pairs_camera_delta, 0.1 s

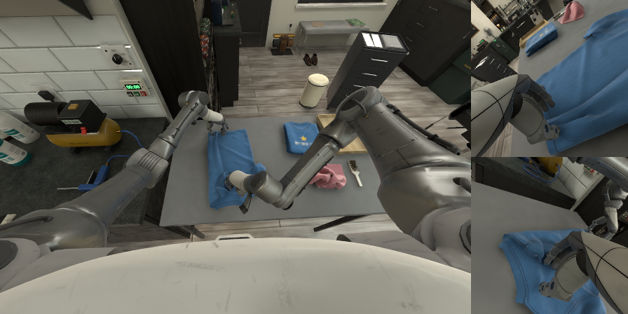R 1 144 680, 0 54 84, -71 -60 38, 36, tips 14 25 134, 25 76 135, 6 77 135, -12 77 131. L -98 -130 856, -4 55 84, -99 11 -11, 36, tips 14 -25 134, 25 -77 135, 7 -77 135, -11 -77 131. Base. Camera 680, 0 -54 -84

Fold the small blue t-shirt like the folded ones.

R: position x=+3 y=-7 z=-13 rotation rx=+0.0 ry=+0.0 rz=+0.0 grip=+1 thumb thumb_x=+0 thumb_y=+0 thumb_z=+0 index index_x=+0 index_y=+0 index_z=+0 middle middle_x=+0 middle_y=+1 middle_z=-1 ring ring_x=+0 ring_y=+0 ring_z=+0 | L: position x=+4 y=-9 z=-13 thumb thumb_x=+0 thumb_y=+0 thumb_z=+0 index index_x=+0 index_y=-1 index_z=+0 middle middle_x=+0 middle_y=-1 middle_z=+0 ring ring_x=+0 ring_y=+1 ring_z=+0 | base forward=+0 left=+0 turn_left=+0.0
